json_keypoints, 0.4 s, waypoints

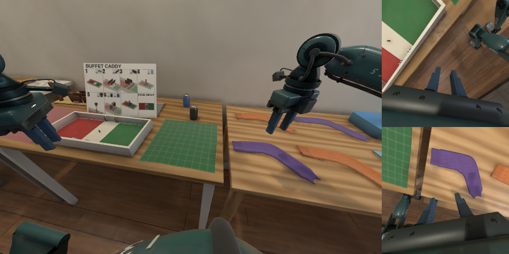R 476 -187 172, 0 0 -100, 50 -87 0, 45. L 287 443 171, 0 0 -100, -87 -50 0, 24. Base. Camera 114 17 417, 78 16 -61, 20 -98 0
{"right": {"points": [476.2, -187.6, 292.4, 459.8, -158.9, 172.5, 492.5, -215.4, 172.3]}, "left": {"points": [286.6, 443.0, 291.4, 267.7, 432.0, 171.4, 306.1, 454.2, 171.5]}, "base": [0.0, 0.0, 0.000]}

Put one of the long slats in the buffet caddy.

{"right": {"points": [476.5, -187.5, 292.1, 460.1, -159.1, 172.2, 492.5, -215.6, 172.1]}, "left": {"points": [286.8, 442.7, 291.2, 267.8, 431.6, 171.2, 306.3, 453.8, 171.3]}, "base": [-4.7, 31.4, -0.024]}
